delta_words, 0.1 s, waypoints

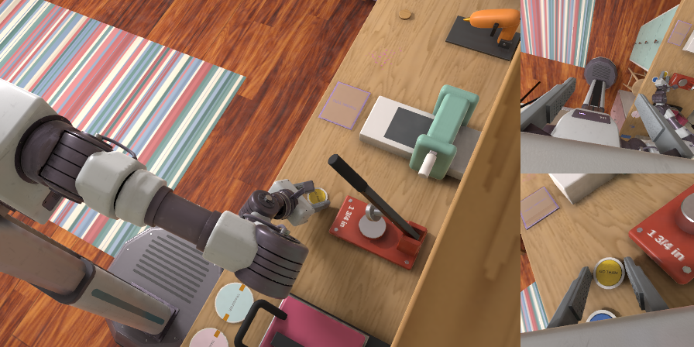R -10 1147 469, 58 70 42, 59 0 -81, 55. L -428 592 716, 0 100 0, 88 0 -48, 104. Camera 1158, -13 90 42, 99 14 0

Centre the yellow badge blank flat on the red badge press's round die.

R right 1 near 1 ccw 1 close 5 L right 0 tipaway 0
